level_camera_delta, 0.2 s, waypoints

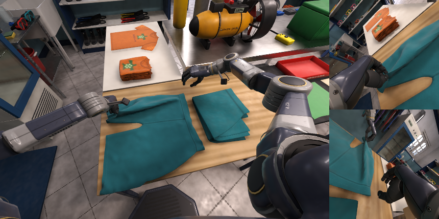R 131 535 566, -37 92 12, -92 -38 5, 31, tips 15 24 124, 21 70 125, 4 70 125, -13 70 122, -28 73 109. L -246 557 389, 0 100 1, 17 1 -98, 0, tips 17 -45 122, 20 -59 126, 4 -53 124, -12 -50 122, -27 -52 109. Base. Camera 1440, 0 81 59, 100 1 0

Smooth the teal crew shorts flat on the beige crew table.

R500500500500500500499t500501500i500498500m500500500r500499500l501500500 L501500496500501500500t502477488i500520492m500505498r500499500l500498500 B500500500
